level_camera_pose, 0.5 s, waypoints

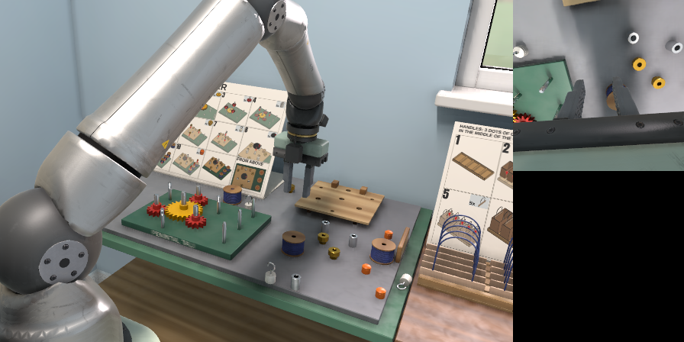R 111 417 931, 0 100 0, 87 0 -50, 36. Base. Camera 539, 2 38 93, 100 -5 0
R528604483500600500587500450036 B500500500

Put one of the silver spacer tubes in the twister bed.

R546616484500600500589500455036
